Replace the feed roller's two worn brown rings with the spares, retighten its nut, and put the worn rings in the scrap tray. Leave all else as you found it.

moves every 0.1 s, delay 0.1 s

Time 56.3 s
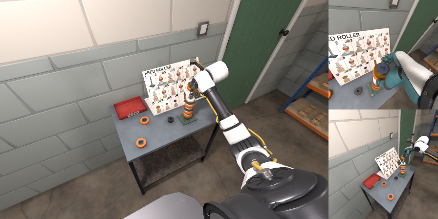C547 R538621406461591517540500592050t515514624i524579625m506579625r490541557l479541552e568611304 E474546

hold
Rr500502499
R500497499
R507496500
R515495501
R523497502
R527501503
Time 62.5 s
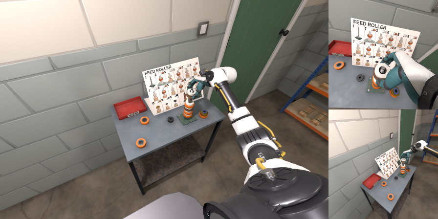C547 R538632407458591492481500598050t514514624i525578625m506579625r490541558l478541553e573604308 E474546

R500476499
R500482498
R499489498t506546484i496476495r500501499
hold
hold
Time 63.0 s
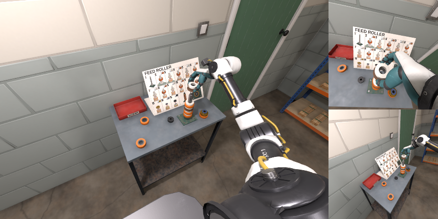C547 R538621407458591492481500598050t515514625i525579625m506579625r490542556l478542551e574601310 E474546

R500497498
hold
R498497497
R491496494500499500500
R483496489500498500500
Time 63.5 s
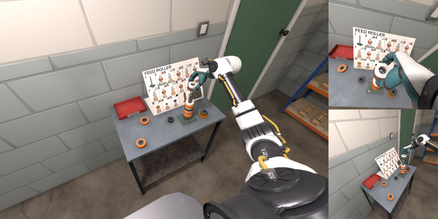C547 R538621407458591492481500598050t516514625i524579625m506579625r490543556l478542551e574601310 E474546

R475497484500498500500
R468501479500497500500
R462507476500496500500
R459515475500495500500t503546484
R458523475500495500500
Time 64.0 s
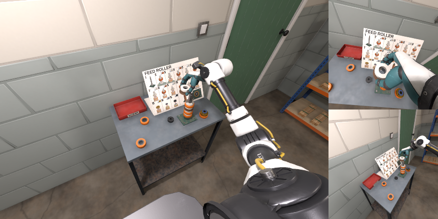C547 R525622399459591490476500597050t516514625i524579625m506579625r490543556l478542551e571607307 E474546

R461529476500495500500
R464534478500496500500
R467537479500496500500
R470540481500495500500
R472542482500495500500
